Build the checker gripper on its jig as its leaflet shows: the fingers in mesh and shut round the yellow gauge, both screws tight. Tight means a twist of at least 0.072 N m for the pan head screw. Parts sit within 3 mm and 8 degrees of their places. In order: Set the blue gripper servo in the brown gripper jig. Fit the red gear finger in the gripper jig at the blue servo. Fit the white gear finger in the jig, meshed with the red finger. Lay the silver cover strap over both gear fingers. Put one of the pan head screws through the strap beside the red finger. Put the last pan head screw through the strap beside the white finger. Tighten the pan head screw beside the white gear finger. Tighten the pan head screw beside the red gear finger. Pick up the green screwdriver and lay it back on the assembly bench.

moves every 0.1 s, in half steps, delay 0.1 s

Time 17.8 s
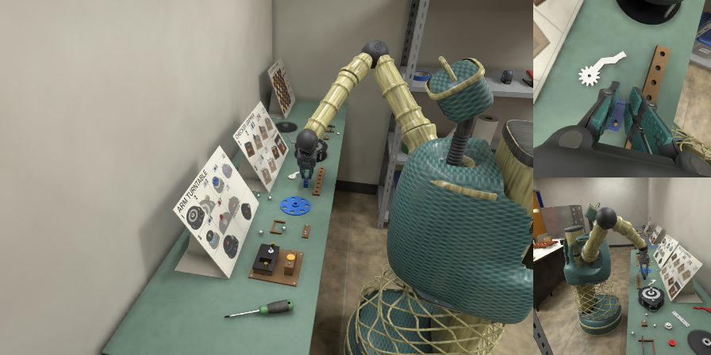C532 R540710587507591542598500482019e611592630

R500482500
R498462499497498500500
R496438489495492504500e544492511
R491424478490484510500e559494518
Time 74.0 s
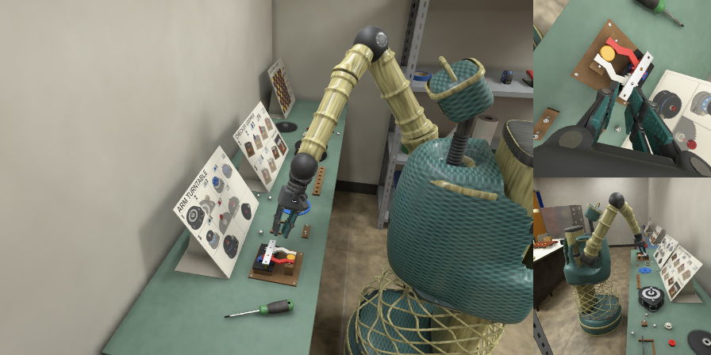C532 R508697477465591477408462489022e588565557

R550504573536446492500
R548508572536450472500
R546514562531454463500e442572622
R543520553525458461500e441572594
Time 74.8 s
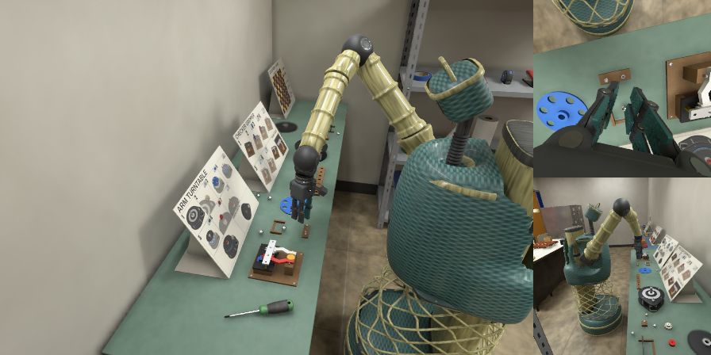C532 R527705502498600499435498424022e579581589

R503518500e486508495
R501508498501500498500e495504496
R500502500e498502499
hold
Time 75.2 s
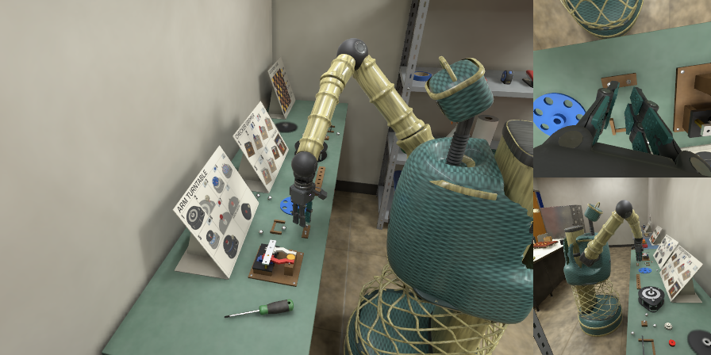C532 R527708502500600500437499423022e578583588

hold
hold
R500506497
R499514494
R499522492
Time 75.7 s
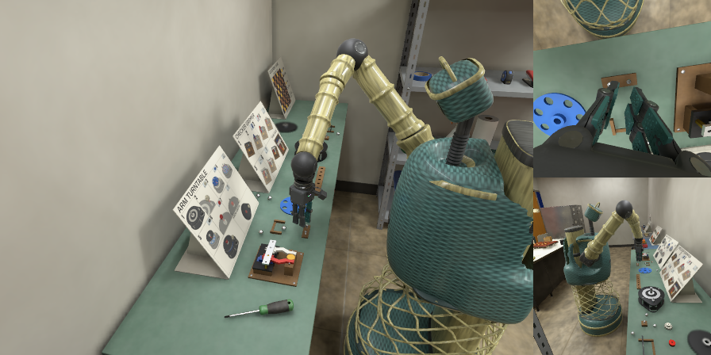C532 R527709502500600500437500423022e577583588

R499528492
R499528494e481510488
R501524496500500500494e484510491
R501516498e492506494
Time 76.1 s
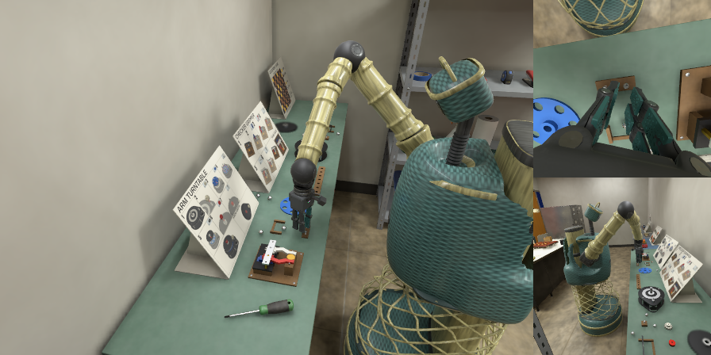C532 R527714501500600500437500423022e574584585

R500510500e495504496
Re497502498
R500502500
R500500500502500501484
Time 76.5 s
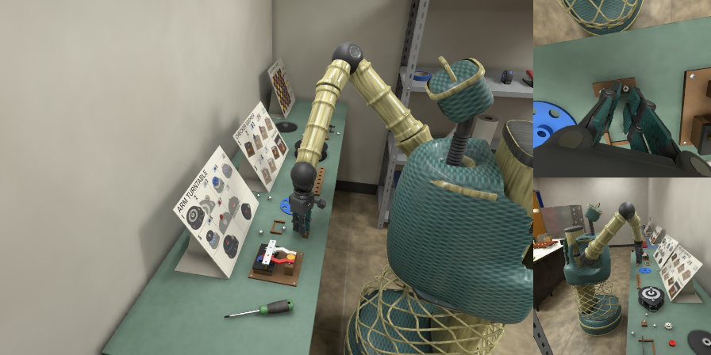C532 R527717501500600500437500423016e572585584

R500500500
R500500500500500500500
hold
hold
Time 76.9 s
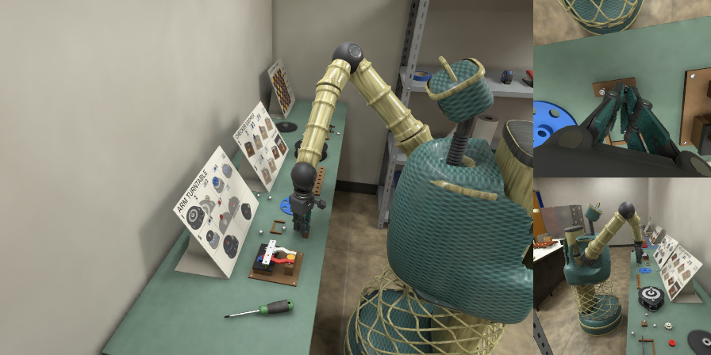C532 R527717501500600500437500423008e572585583

hold
R501484498
R500464497500498500500e516494515
R496440492500490500500e519494522
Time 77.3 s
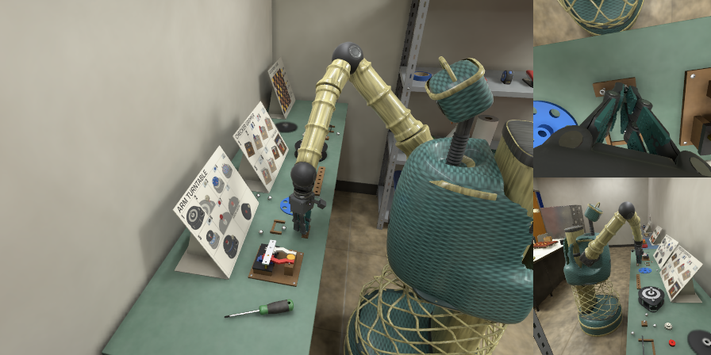C532 R527716501500600500437500423008e573584583

R486426482500482500500e515494519
R469426459500472500500e495502496
R452438434500464500500e471514475
R439460416501460498500e448526453
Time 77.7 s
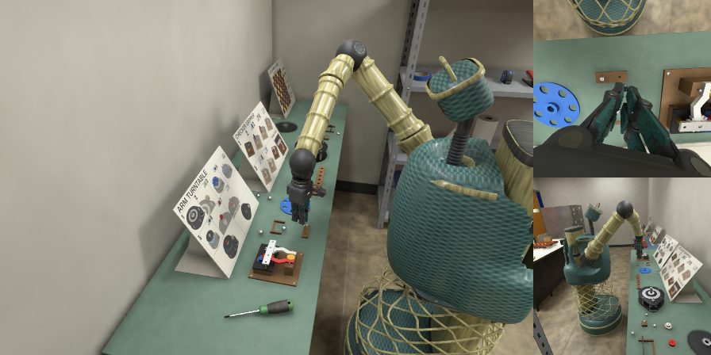C532 R522700494499600500450500413008e573584585

R435480408500458500500e435536440
R431494405500456500500e431544435
R431500405499456502500e432548431
R431504405499458502500e436550429
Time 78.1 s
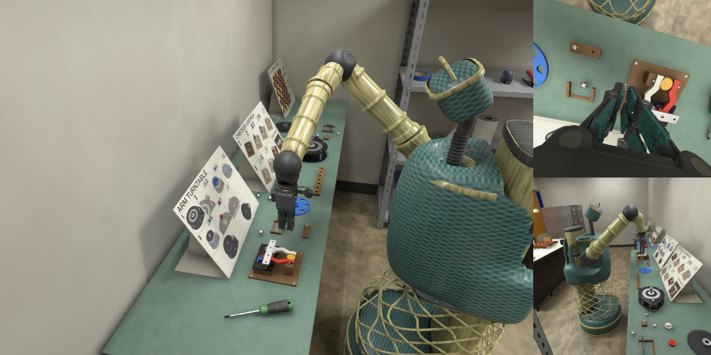C532 R510695478500600501476501403008e563591575

R435504408499460502500e441550425
R440506414499466502500e449546428
R447506424499472502500e460542434
R458512440499480502500e468536446
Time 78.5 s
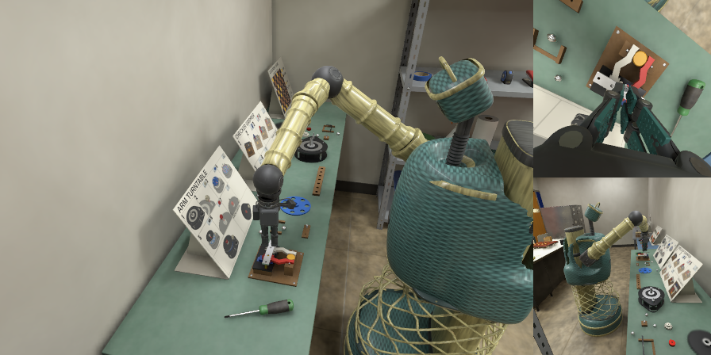C532 R495696457501600500507500400008e548603556

R470518457499486502500e476530459
R484520475e485518476
R494520491e492512491
R500512500
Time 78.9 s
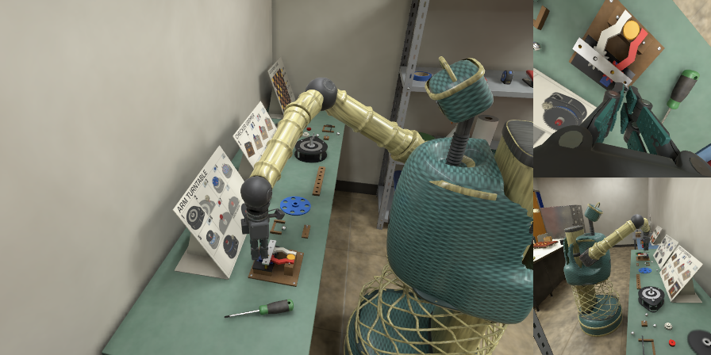C532 R489699449500600500515500401008e545607550

hold
hold
hold
hold
R500502500
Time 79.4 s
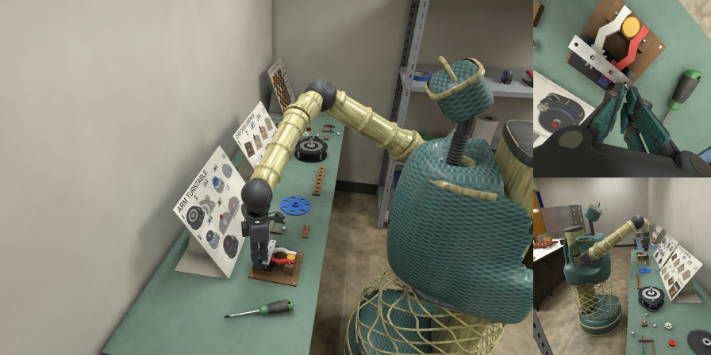C532 R489700449500600500515500401008e544608550

R502506501503500500500
R503508502
R502506501
R500506500
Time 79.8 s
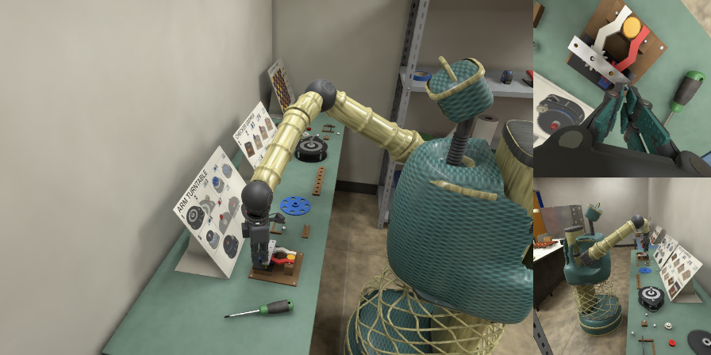C532 R489702449500600501515501401008e544608549

R500506500
R500506500
R500504500
R501504498
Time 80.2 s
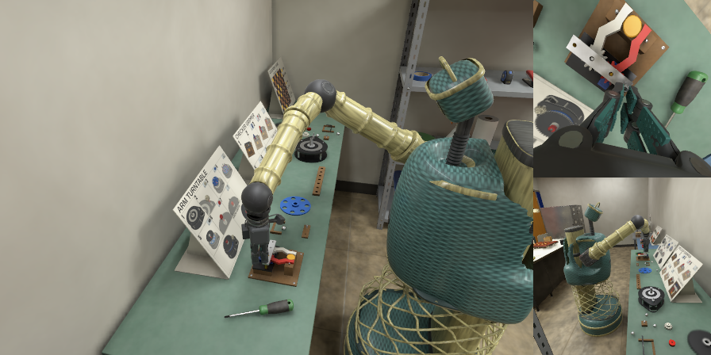C532 R489703449500600501515501401008e544608549

R501504498
hold
R500502500
R500504500
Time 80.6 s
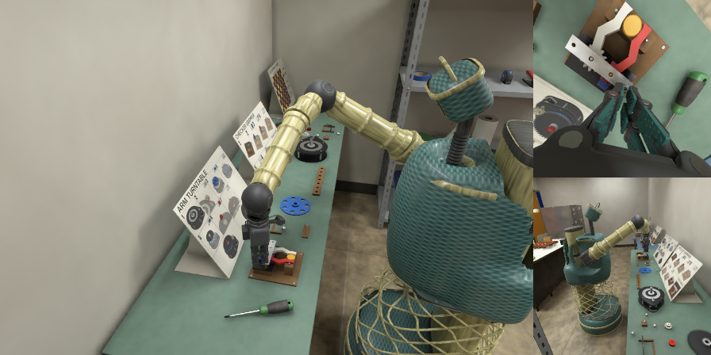C532 R489704449500600501515501401008e544609549

R500508500
R500508500
R500506500
hold
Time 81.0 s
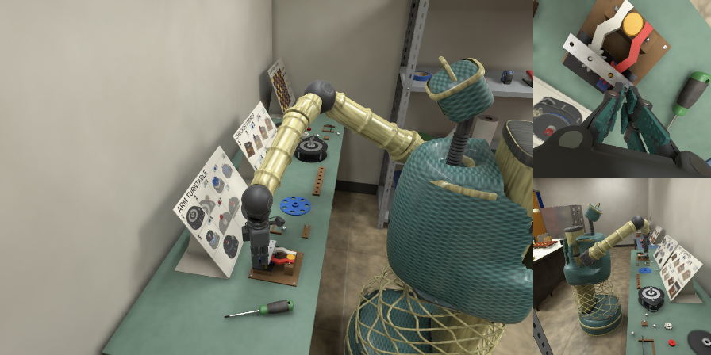C532 R489705449500600501515501401008e544609549

R501502498
R500500500
hold
hold
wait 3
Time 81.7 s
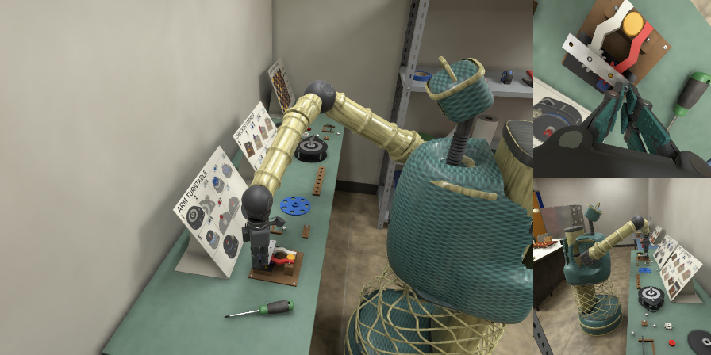C532 R489705449500600501515501401008e544609549

R501500498500500500510
R501500498500500500506
hold
R500500500
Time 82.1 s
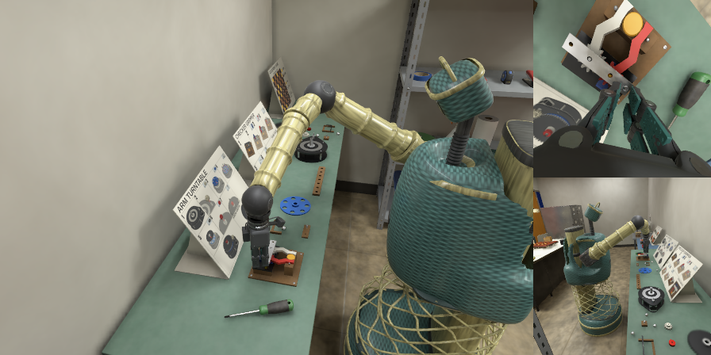C532 R490705449500600501515501401014e544609549

R500490500
R500472500
R509462512498500503508
R523462535496502509500e528464552
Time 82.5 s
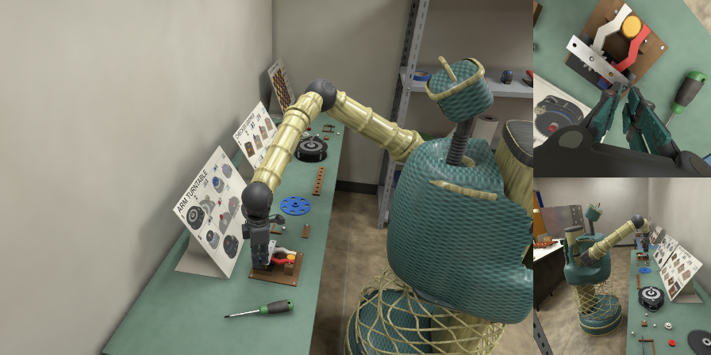C532 R490701450499600501515501401018e546606550

R536472562490508520500
R547484581481510535500e577424606
R557494591475512543500e599412611
R561496594473514545500e614408592
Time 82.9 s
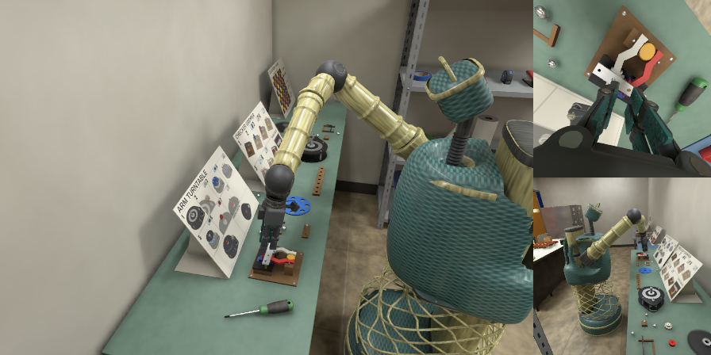C532 R498697463479597491510493401022e555596565

R566496595481516531500e606424573
R569498598494516505500e581458572
R567502601505516481500e549494578
R562506600515516461500e519522577
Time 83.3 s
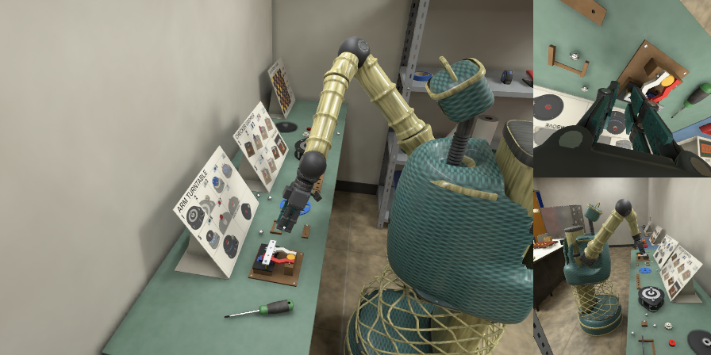C532 R512697484463592485500484401022e577580582

R559512590519514452500e499536564
R555520577516512452500e490538550
R544530561513510462500e486532535
R529540542508506476500
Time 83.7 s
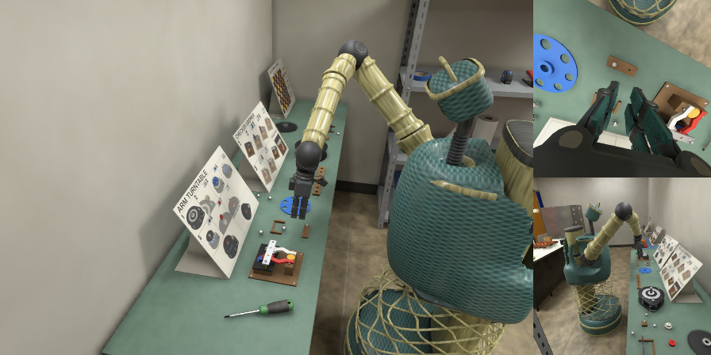C532 R525700503491600497487496401022e580586597

R514542521505504486500
R505534506
R502520501
R500508500
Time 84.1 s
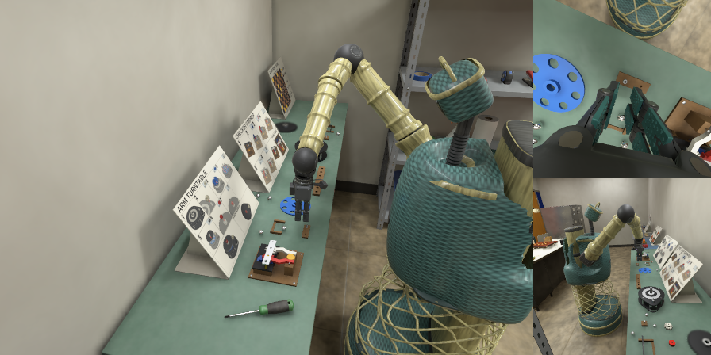C532 R528708507499600500484500401022e577589599

hold
hold
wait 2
R500506500
R501514498
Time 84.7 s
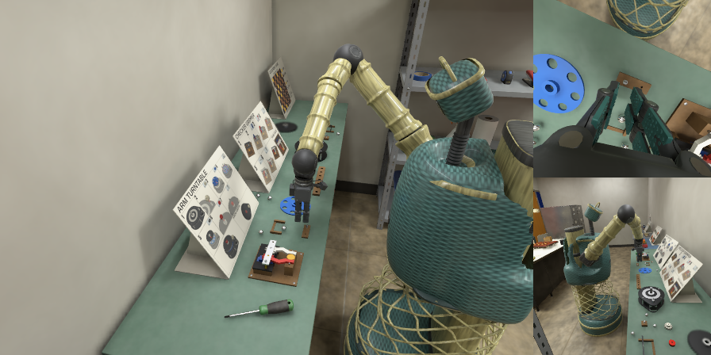C532 R528708507500600500484500401022e576590599

R501524498e486512499
R501528498
R501528498
R501524498500500500494
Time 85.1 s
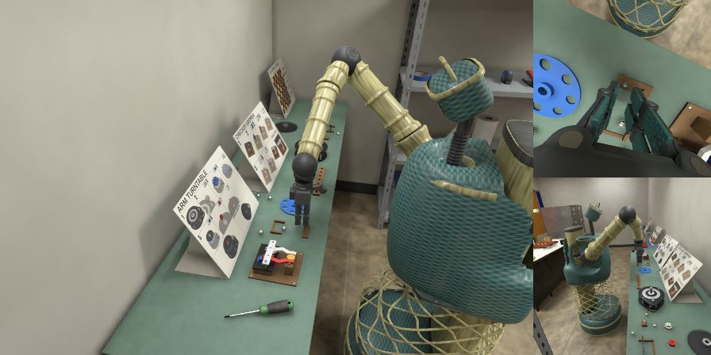C532 R528713507500600500484500401022e574591598

R500518500
R499512502
R500504500
hold
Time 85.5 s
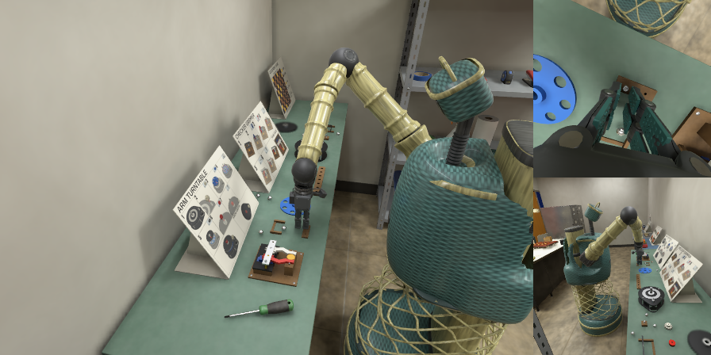C532 R528717507500600500484500401016e572592597

R501498498500500500484
hold
R500500500
hold
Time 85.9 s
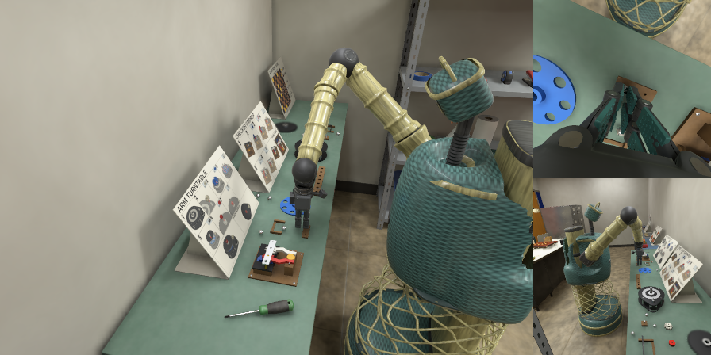C532 R528717507500600500484500401008e572592597

hold
hold
R500484500
R500464497500498500500e513494512
R495442494500488500500e518494516
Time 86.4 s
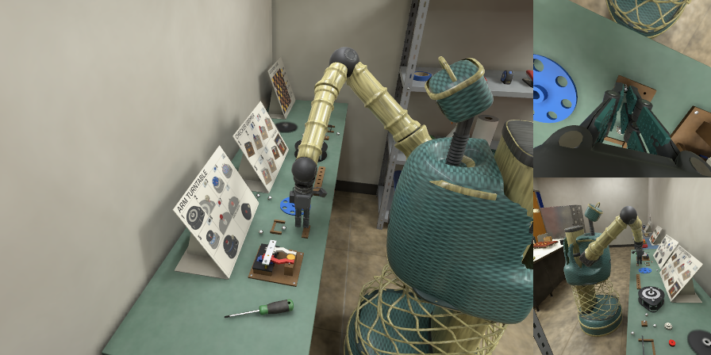C532 R528713507500600500485500401008e574591598

R486430485500478500500e516496512
R468428463501466498500e494504495
R451434442501456498500
R437458427500450500500
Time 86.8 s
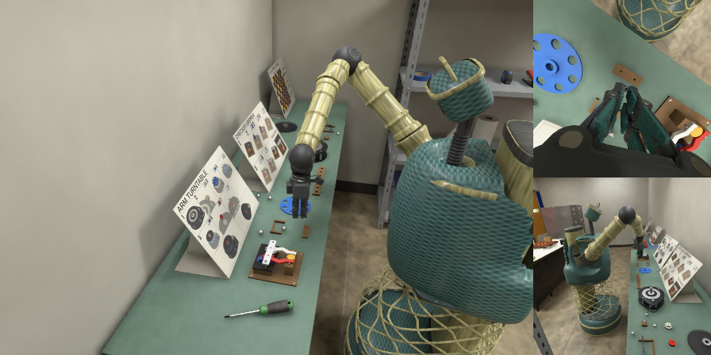C532 R523700502500600500504500400008e575591599

R433480419498450499500e434534448
R430494417500450500500e428544443
R429500418499452502500e432546438
R437504424499458502500e443540439
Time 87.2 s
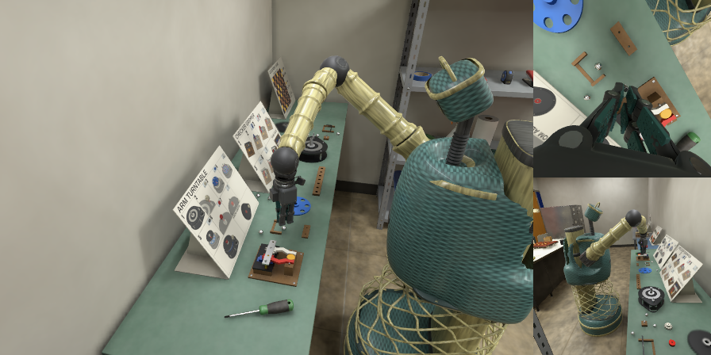C532 R509696485501600500541500409008e562598588

R445506433499466502500e451536442
R456512446499474502500e461530453
R466518462499482502500e471526465
R483522479e482518481
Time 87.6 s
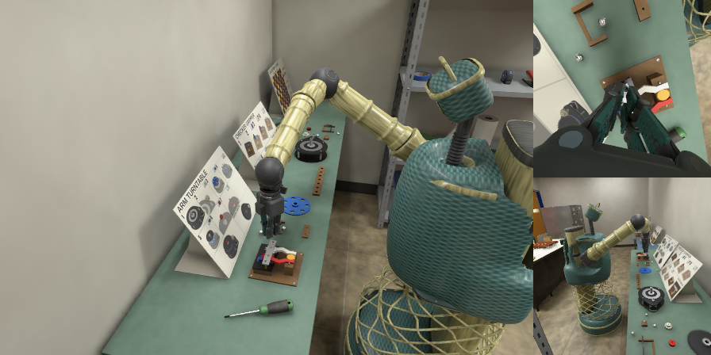C532 R498697472501600500561500420008e551606576

R495520494e492510494
R500512500
hold
hold
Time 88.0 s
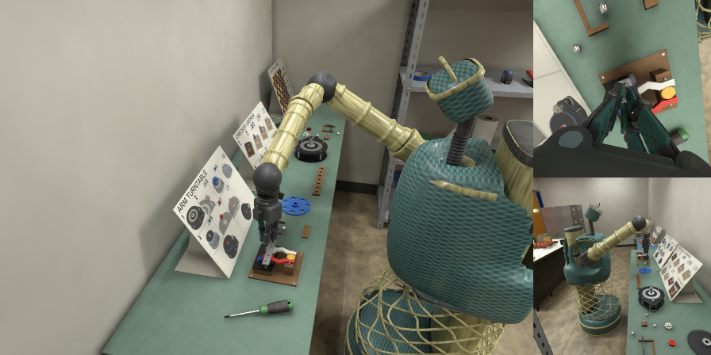C532 R496701470500600500562500422008e548608573

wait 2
R500502500
R500504500
R500506500
R500508500
hold
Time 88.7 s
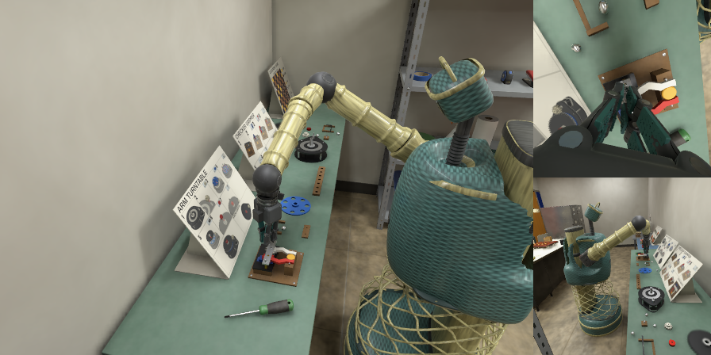C532 R496702470500600500562500422008e548609573

R501504498
R501504498
R501506498500498500500
R500504500
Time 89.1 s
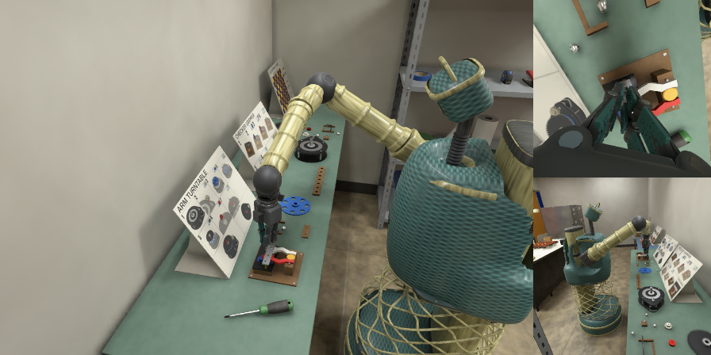C532 R496703470500600500562500422008e548609573

R500504500
hold
R501502498
R500504500
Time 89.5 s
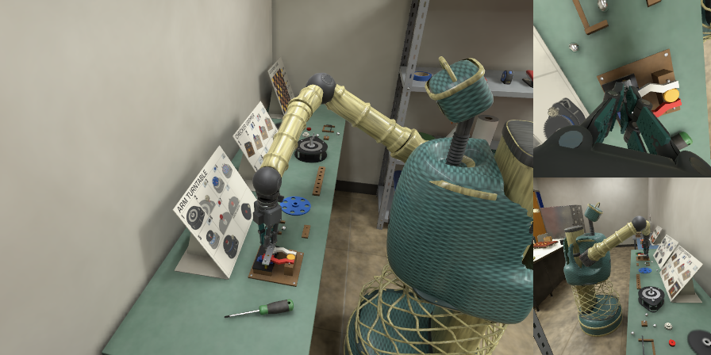C532 R496704470500600500563499422008e548609573

R500506500
R500506500
R500506500
hold
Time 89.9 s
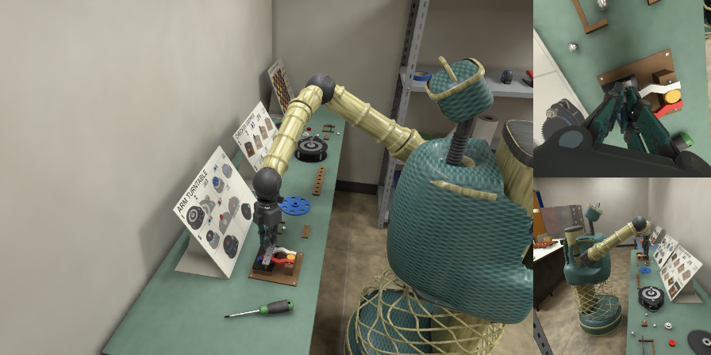C532 R496705470500600500563499422008e547610573

R501504498
R500500500
hold
hold
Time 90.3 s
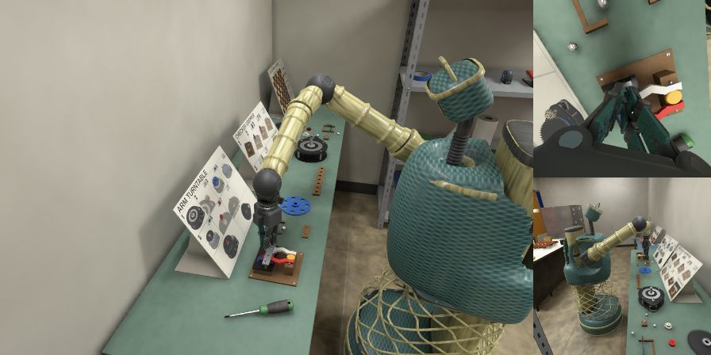C532 R496705470500600500563499422008e547610573

hold
hold
hold
R501498498498500503510
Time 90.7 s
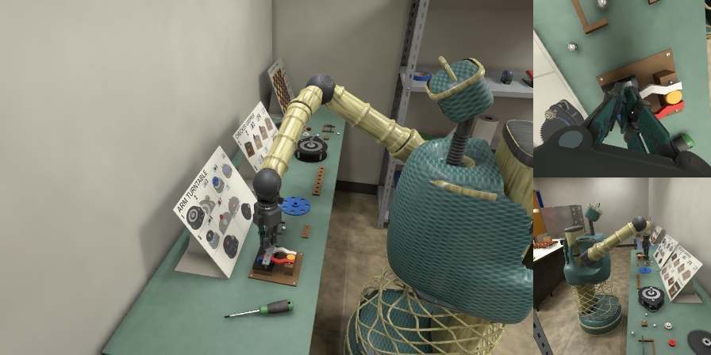C532 R496705470500600500563499422008e547610573

R502498497495500506505
R503496500495500506500
R502498501
R500500500
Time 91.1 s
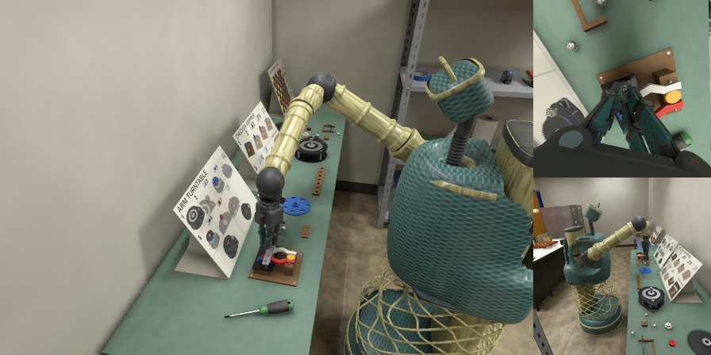C532 R497705470497600497563500422013e548609574

hold
hold
hold
R508500496500500500503
R514500495
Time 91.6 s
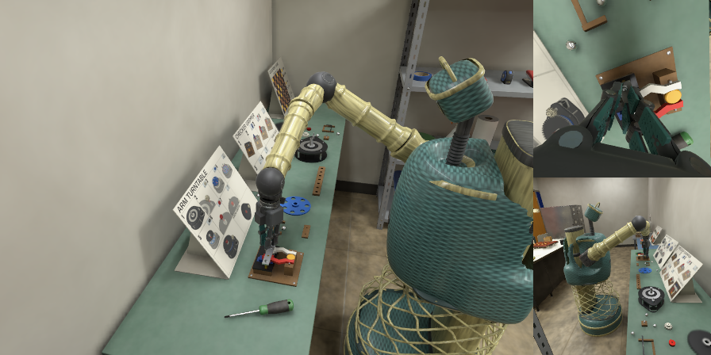C532 R497705470497600497563500422013e549609574

R515500506500500500495
R513500520
R498500516
R480498503e491512498
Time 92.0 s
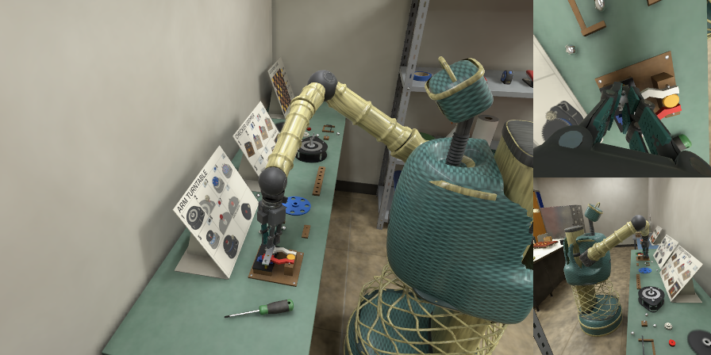C532 R499705473496600497563500422011e550608576

R475500486e486512485
R481500478e488506476
R504500485e496498485
R522500497e507492500
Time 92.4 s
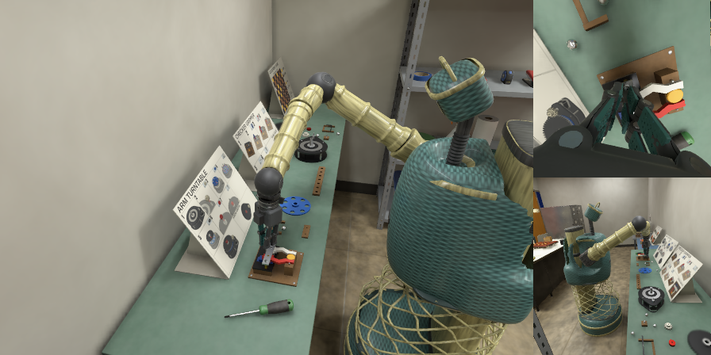C532 R495705469497600497563499422011e548609573

R526498512e512492514
R520500520e509496522
R502500514e502502514
R480500503e492510497
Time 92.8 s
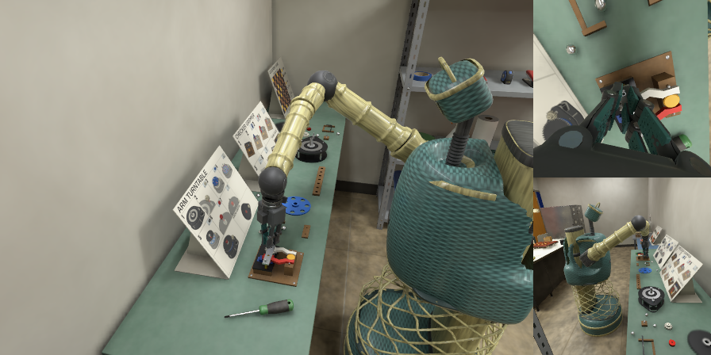C532 R499705472496600497563500422011e550608576

R475500486e489510482
R481502478e488506476
R502502484e496498485
R522500497e506490499
